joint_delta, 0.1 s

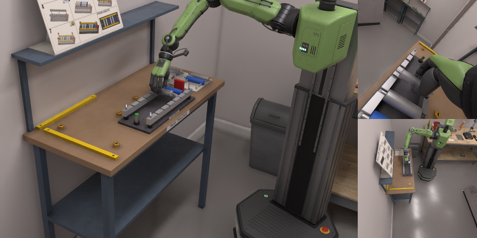R joints -48 107 84 20 95, 464 -492 91, 3 6 -100, 95 32 5, 22, tips 15 28 124, 21 65 125, 4 65 126, -12 64 121. Torso joints 752. Base. Camera 1721 820 964, -63 -60 -49, -71 70 5

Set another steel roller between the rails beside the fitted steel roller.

R484515505477519485t500528489i499483494m500493498r501494498 T498 B500500500
